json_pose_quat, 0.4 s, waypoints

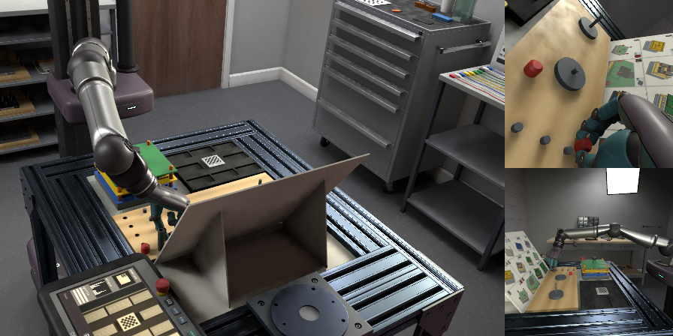R 770 -55 881, 20 -3 -98, 15 99 0, 11, tips 14 33 124, 25 58 126, 6 60 125, -10 40 59, -21 40 53. Base. Camera 1597 -443 1643, -69 49 -53, 53 84 9
{"arm": {"position": [0.770, -0.055, 0.881], "rotation": [0.100, 0.077, 0.992, -0.009], "gripper": 0.011, "thumb": [0.014, 0.033, 0.124], "index": [0.025, 0.058, 0.126], "middle": [0.006, 0.060, 0.125], "ring": [-0.010, 0.040, 0.059], "little": [-0.021, 0.040, 0.053]}, "base": [0.000, 0.000, 0.000]}

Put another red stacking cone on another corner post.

{"arm": {"position": [0.769, -0.055, 0.896], "gripper": 0.000, "thumb": [0.015, 0.043, 0.122], "index": [0.023, 0.052, 0.124], "middle": [0.006, 0.056, 0.123], "ring": [-0.010, 0.041, 0.057], "little": [-0.021, 0.041, 0.051]}}
